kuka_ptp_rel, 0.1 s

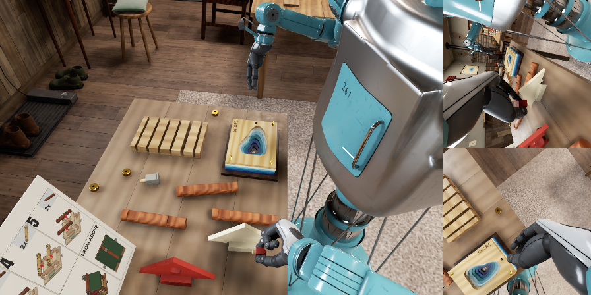R joints -35 36 45 134 72 -98 103, 245 -365 151, 23 80 -55, 0 -57 -82, 12, tips 16 33 125, 21 60 126, 4 60 125. L joints 22 66 -38 123 89 -45 -89, 383 199 136, 54 -19 -82, 33 94 0, 4, tips 16 -33 124, 16 -60 126, 7 -44 64. Torso joints 359. Base. Camera 525 466 748, -14 -68 -72, -98 20 1

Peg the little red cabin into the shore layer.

R: GRIP(11.2)
L: PTP_REL {A1 0.14, A2 -0.11, A3 -0.01, A4 0.03, A5 -0.12, A6 -0.13, A7 0.20}
L: GRIP(0.2)
L: SET_middle({middle_x 0.1, middle_y -1.1, middle_z -1.2})
